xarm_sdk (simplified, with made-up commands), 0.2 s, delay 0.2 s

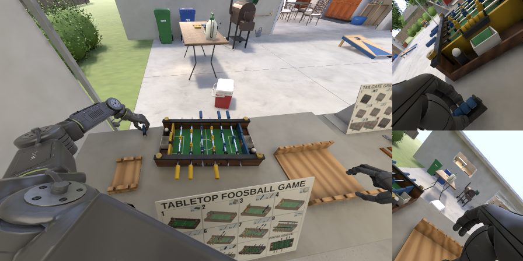R 428 -360 218, 38 14 -91, 86 31 41, 46, tips 13 10 104, 20 68 105, 5 69 105, -8 34 55, -18 32 50. L 489 498 47, 0 0 -100, -64 77 0, 8, tips 12 -30 104, 20 -50 105, 5 -50 105, -8 -34 49, -18 -34 45. Base. Camera 126 29 610, 62 24 -75, 36 -93 0
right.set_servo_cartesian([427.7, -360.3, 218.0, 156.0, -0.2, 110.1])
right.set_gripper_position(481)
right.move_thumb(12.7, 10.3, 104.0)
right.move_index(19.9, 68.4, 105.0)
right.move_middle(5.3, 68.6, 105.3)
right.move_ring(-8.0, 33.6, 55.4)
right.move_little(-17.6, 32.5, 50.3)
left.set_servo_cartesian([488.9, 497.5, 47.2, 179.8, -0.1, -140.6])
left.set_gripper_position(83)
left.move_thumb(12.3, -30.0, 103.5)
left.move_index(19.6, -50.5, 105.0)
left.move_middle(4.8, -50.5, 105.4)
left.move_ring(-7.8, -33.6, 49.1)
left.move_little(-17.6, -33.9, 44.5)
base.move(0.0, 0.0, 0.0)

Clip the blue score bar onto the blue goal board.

right.set_servo_cartesian([427.1, -360.5, 218.2, 155.9, -0.1, 110.1])
right.set_gripper_position(487)
right.move_thumb(12.5, 10.3, 104.0)
right.move_index(19.9, 68.5, 105.0)
right.move_middle(4.7, 68.6, 105.2)
right.move_ring(-8.1, 34.1, 55.6)
right.move_little(-17.4, 32.5, 50.5)
left.set_servo_cartesian([490.9, 419.6, 134.2, 180.0, 0.0, -144.8])
left.set_gripper_position(0)
left.move_thumb(13.3, -36.1, 101.6)
left.move_index(19.4, -47.3, 103.9)
left.move_middle(5.1, -45.1, 102.9)
left.move_ring(-8.8, -34.7, 48.0)
left.move_little(-17.7, -34.5, 43.6)
base.move(-0.1, -0.1, 0.0)
